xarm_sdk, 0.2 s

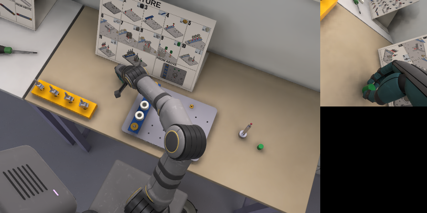R 449 304 22, 0 0 -100, 53 85 1, 12, tips 13 29 105, 18 53 105, 4 53 106. Base. Camera 9 -63 1126, 34 16 -93, 44 -90 1
arm.set_servo_cartesian([449.1, 304.1, 21.7, 179.7, 0.0, 147.9])
arm.set_gripper_position(123)
arm.move_thumb(12.8, 28.8, 105.0)
arm.move_index(17.8, 53.3, 105.5)
arm.move_middle(3.5, 52.7, 105.6)
base.move(0.0, 0.0, 0.0)

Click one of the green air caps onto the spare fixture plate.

arm.set_servo_cartesian([449.0, 302.2, 39.4, 179.7, 0.0, 148.4])
arm.set_gripper_position(0)
arm.move_thumb(10.3, 35.4, 103.5)
arm.move_index(18.2, 45.7, 104.5)
arm.move_middle(3.5, 48.6, 104.6)
base.move(0.1, 0.1, 0.0)
